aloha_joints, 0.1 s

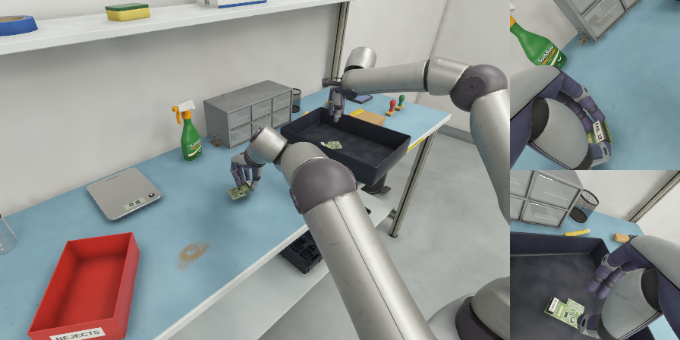R joints 2 36 72 -60 50 67, 667 -430 162, 3 -4 -100, 73 -68 5, 30, tips 16 28 137, 25 74 138, 5 75 138, -14 76 134. L joints -27 60 72 -59 29 57, 699 -52 38, 4 -1 -100, -98 19 -5, 24, tips 16 -31 136, 24 -73 138, 5 -70 137, -13 -66 134. Camera 129 424 616, 61 -54 -58, -67 -74 -1
[-0.475, 1.043, 1.254, -1.033, 0.507, 1.001, 0.23, 0.016, -0.031, 0.136, 0.024, -0.073, 0.138, 0.005, -0.070, 0.137, -0.013, -0.066, 0.134, 0.032, 0.629, 1.260, -1.039, 0.875, 1.168, 0.28, 0.016, 0.028, 0.137, 0.025, 0.074, 0.138, 0.005, 0.075, 0.138, -0.014, 0.076, 0.134]

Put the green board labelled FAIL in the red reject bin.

[-0.473, 0.972, 1.238, -0.904, 0.550, 0.846, 0.09, 0.019, -0.047, 0.132, 0.023, -0.059, 0.134, 0.005, -0.067, 0.136, -0.013, -0.066, 0.134, 0.032, 0.629, 1.260, -1.039, 0.875, 1.168, 0.28, 0.017, 0.028, 0.136, 0.024, 0.075, 0.138, 0.005, 0.074, 0.138, -0.014, 0.076, 0.134]
